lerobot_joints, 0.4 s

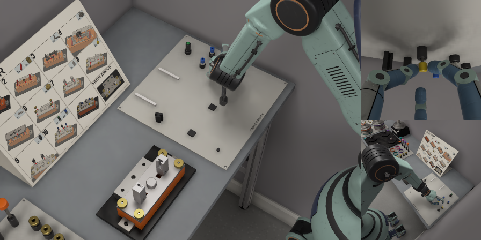R joints 5 34 119 -105 36 94, 492 -194 43, 36 -61 -70, 92 14 35, 29, tips 0 -12 147, 17 10 149, -31 17 147. Torso joints 287. Base. Camera 47 704 1153, 32 -49 -81, -83 -56 0
{"j1.pos": 5.3, "j2.pos": 34.2, "j3.pos": 119.4, "j4.pos": -105.5, "j5.pos": 36.2, "j6.pos": 93.7, "grip.pos": 20, "thumb_x.pos": 0.0, "thumb_y.pos": -12.3, "thumb_z.pos": 146.7, "index_x.pos": 17.3, "index_y.pos": 9.8, "index_z.pos": 148.7, "middle_x.pos": -30.9, "middle_y.pos": 17.5, "middle_z.pos": 146.7, "t1.pos": 286.8, "forward.pos": 0.0, "left.pos": 0.0, "turn_left.pos": 0.0}

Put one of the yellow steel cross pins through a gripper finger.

{"j1.pos": 5.3, "j2.pos": 34.2, "j3.pos": 119.4, "j4.pos": -105.5, "j5.pos": 36.3, "j6.pos": 93.7, "grip.pos": 16, "thumb_x.pos": 0.0, "thumb_y.pos": -11.0, "thumb_z.pos": 146.6, "index_x.pos": 10.4, "index_y.pos": 6.2, "index_z.pos": 146.2, "middle_x.pos": -31.0, "middle_y.pos": 17.5, "middle_z.pos": 146.7, "t1.pos": 286.8, "forward.pos": 0.0, "left.pos": 0.0, "turn_left.pos": 0.0}
